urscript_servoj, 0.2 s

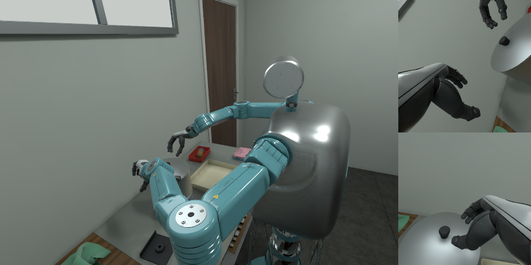R joints 88 6 -87 86 40 -65 108, 551 129 362, 14 52 -84, 99 -14 7, 45, tips 15 17 124, 21 78 126, 4 75 125. L joints 38 92 -41 125 37 -31 35, 492 388 377, 51 17 -84, -81 42 -41, 63, tips 15 -8 125, 21 -86 126, 4 -86 125. Torso joints 398. Base. Camera -113 722 851, 58 -71 -41, -80 -60 -9
servoj([1.5413, 0.0972, -1.5136, 1.5068, 0.6926, -1.1386, 1.8868]) # right
rq_move(135) # right
set_thumb([0.015, 0.017, 0.124]) # right
set_index([0.021, 0.078, 0.126]) # right
set_middle([0.004, 0.075, 0.125]) # right
servoj([0.6611, 1.6102, -0.7078, 2.1840, 0.6511, -0.5481, 0.6154]) # left
rq_move(88) # left
set_thumb([0.015, -0.008, 0.125]) # left
set_index([0.021, -0.086, 0.126]) # left
set_middle([0.004, -0.086, 0.125]) # left
set_torso([0.398])
set_base([0.000, 0.000, 0.0000])

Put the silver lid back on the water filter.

servoj([1.5625, 0.1858, -1.4824, 1.6141, 0.7307, -1.1774, 1.8691]) # right
rq_move(54) # right
set_thumb([0.015, 0.000, 0.124]) # right
set_index([0.021, 0.094, 0.125]) # right
set_middle([0.004, 0.093, 0.125]) # right
servoj([0.6607, 1.6108, -0.7082, 2.1821, 0.6522, -0.5465, 0.6144]) # left
set_middle([0.003, -0.086, 0.126]) # left
set_base([0.000, 0.000, 0.0001])
